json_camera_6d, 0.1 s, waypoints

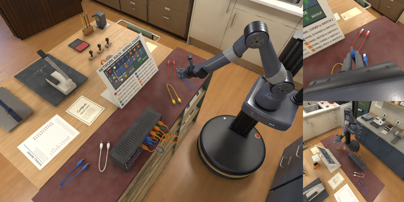R 186 -199 1386, -44 -13 89, 78 -55 30, 13. Base. Camera 2005, 0 -58 -82
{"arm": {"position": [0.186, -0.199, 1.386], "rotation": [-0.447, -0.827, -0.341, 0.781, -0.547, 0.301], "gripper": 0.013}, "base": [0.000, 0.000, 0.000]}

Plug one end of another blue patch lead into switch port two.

{"arm": {"position": [0.190, -0.237, 1.339], "rotation": [-0.458, -0.771, -0.443, 0.767, -0.595, 0.243], "gripper": 0.000}, "base": [0.000, 0.000, 0.000]}
